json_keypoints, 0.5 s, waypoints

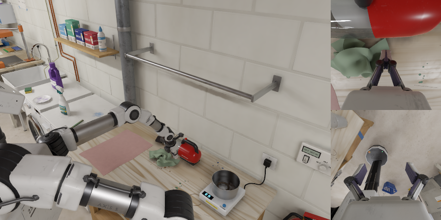R 564 -247 482, 0 0 -100, 0 -100 0, 96. L 603 660 64, 25 21 -95, 64 -77 0, 0. Camera 551 -549 1100, -1 87 -50, 100 0 -1
{"right": {"points": [564.6, -246.7, 602.1, 564.3, -188.9, 482.1, 564.3, -304.9, 482.2]}, "left": {"points": [573.6, 635.5, 177.9, 609.8, 652.6, 64.3, 596.9, 667.9, 64.2]}}

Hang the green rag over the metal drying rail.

{"right": {"points": [564.4, -246.8, 602.2, 564.2, -188.8, 482.2, 564.2, -304.8, 482.2]}, "left": {"points": [583.0, 645.1, 150.8, 619.1, 662.9, 37.3, 606.2, 678.2, 37.4]}}
